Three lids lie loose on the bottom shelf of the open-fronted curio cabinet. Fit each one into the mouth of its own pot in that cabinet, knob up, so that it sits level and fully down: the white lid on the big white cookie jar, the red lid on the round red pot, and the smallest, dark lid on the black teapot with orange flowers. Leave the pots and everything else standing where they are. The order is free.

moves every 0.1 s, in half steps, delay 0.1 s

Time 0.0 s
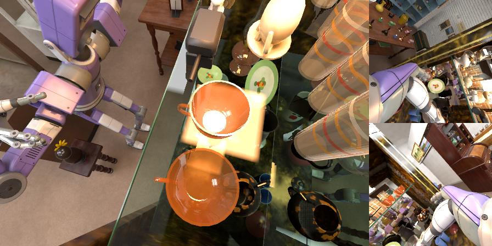C569 R411592290596518520521499402096t515488623i521606624m504606625r487607622e358636251 L465583405551500414422459453096t515512623i521394624m504394625r487393622e423618492

hold
Rm500498500
Ri498500500m500481499r500489501
Ri496500500m500456485r500458494
Ri495500500m502446462r502437467
Rm502460457r503451448
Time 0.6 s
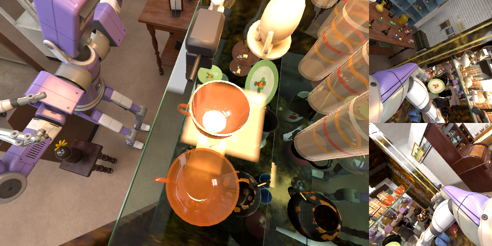C569 R411592290596518520521499402085t515488623i518605624m504571617r487575620e358636251 L465583405551500414422459453096t515512623i521394624m504394625r487393622e423618492

Ri498500500m502484470r502479458
Rr501497480
Rm500499494r500499493
Rm500500496r500500495
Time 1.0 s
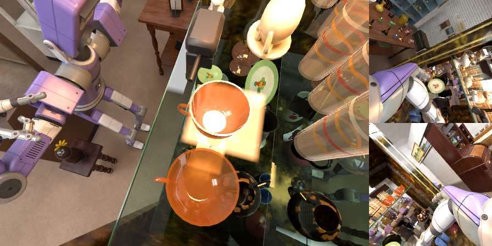C569 R411592290596518520521499402072t515488623i515605624m506544578r490540570e358636251 L465583405551500414422459453096t515512623i521394624m504394625r487393622e423618492

R503500501m500500497
R511502503506496500500
R525506505515490502500
R540512508526484502500
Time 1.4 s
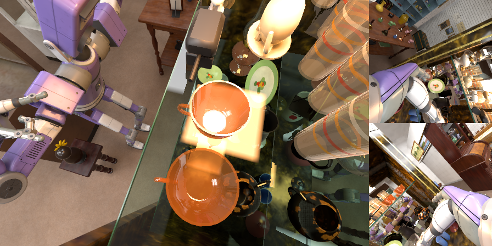C569 R413593290596517523523503403072t515488623i515606624m506544575r490540566e359636251 L465583405551500414422459453096t515512623i521394624m504394625r487393622e423618492

R555518515537478503500
R567524521549472504500
R575530525561470506500
R583538531575470512500
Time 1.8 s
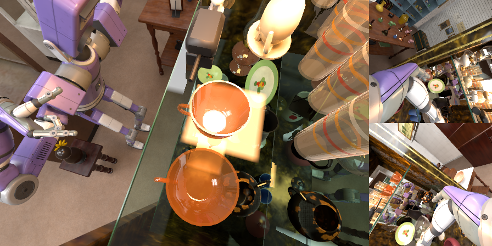C569 R426597295589509544539533414072t515488623i515606624m506544575r490540566e364641250 L465583405551500414422459453096t515512623i521394624m504394625r487393622e423618492

R586546536591468518500e533556498
R587554538604470524500e532566503
R585560537616474531500e528578508
R581568538628478540500e522588516
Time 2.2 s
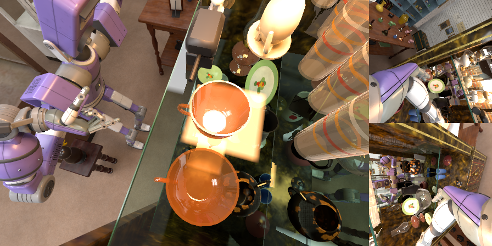C569 R444606304577482561544584469072t515488623i515606624m506544575r490540566e371652249 L465583405551500414422459453096t515512623i521394624m504394625r487393622e423618492

R575574533637482550500e512592526
R573580528647484561500e502596533
R567588521651488569500e490598543
R560596513651492575500e477596553
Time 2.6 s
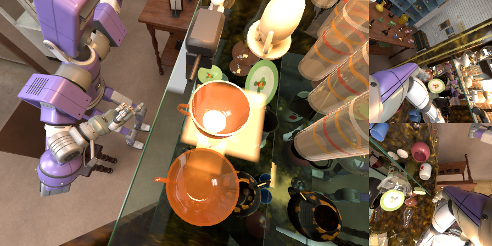C569 R461622310584459537506574567072t515488623i515606624m506544575r490540566e374672255 L465583405551500414422459453096t515512623i521394624m504394625r487393622e423618492

R555612508659494583500e463594564
R545622503658498583500e453584571
R534632500655500582500e442574577
R523646499656504579500e434562585
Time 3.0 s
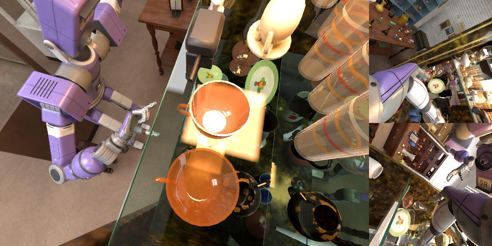C569 R473648310600494507491459591072t515488623i515606624m506544575r490540566e367692268 L465583405551500414422459453096t515512623i521394624m504394625r487393622e423618492

R509652501648510574500e430548586
R492654507640514568500
R477656513637520563500e428520585
R464654519627528559500e431508580
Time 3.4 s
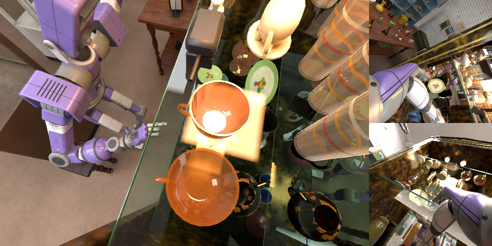C569 R474684311591536520537407501072t515488623i515606624m506544575r490540566e352703287 L465583405551500414422459453096t515512623i521394624m504394625r487393622e423618492

R451642525612532551500e435498574
R440634531602534546500e440492571
R439614533586534541500e450488562
R438600536574534538500e458484553
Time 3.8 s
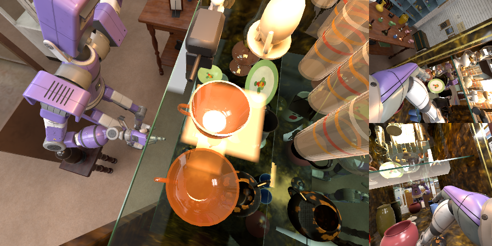C569 R462715318582545535554458427072t515488623i515606624m506544575r490540566e337704306 L465583405551500414422459453096t515512623i521394624m504394625r487393622e423618492

R444580534559530530500e465484544
R451564530547526523500e473486535
R461546523533520519500e480488525
R475526514519512513500e490492514
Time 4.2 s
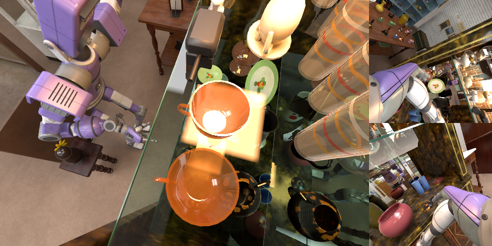C569 R450731325580547537540505408072t515488623i515606624m506544575r490540566e329701317 L465583405551500414422459453096t515512623i521394624m504394625r487393622e423618492

R488512508511506507500
hold
hold
R500500500
hold
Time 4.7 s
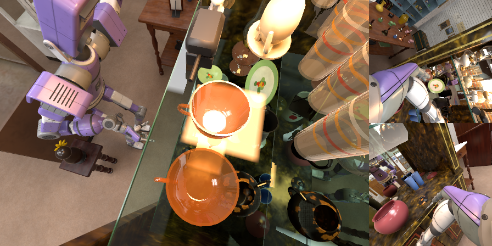C569 R448734326580548537535513407072t515488623i515606624m506544575r490540566e328700319 L465583405551500414422459453096t515512623i521394624m504394625r487393622e423618492

R506502498t500505501i500495501
R516504491499500503500t500511502i500490502
R530506482497502505500t500512501i500488501
R548510473495504506500t500512500i500487500
R566514463494506508500t500510500i500489500e571546472
